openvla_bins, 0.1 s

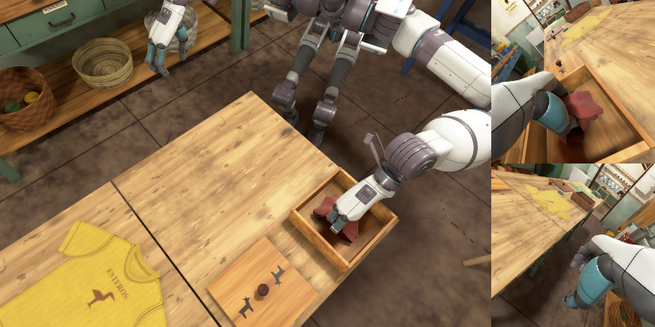R -221 -307 966, -3 50 87, -63 66 -40, 60, tips 21 18 153, 30 98 155, 6 98 154. L 258 146 874, -5 51 86, 75 -55 37, 4, tips 25 -49 151, 29 -74 154, 6 -73 153. Camera 855, 4 -50 -87

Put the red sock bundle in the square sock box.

128 128 128 128 128 128 130 128 128 128 128 128 128 128 128 128 128 129 129 128 128 128 0 128 128 128 128 128 128 128 128 128
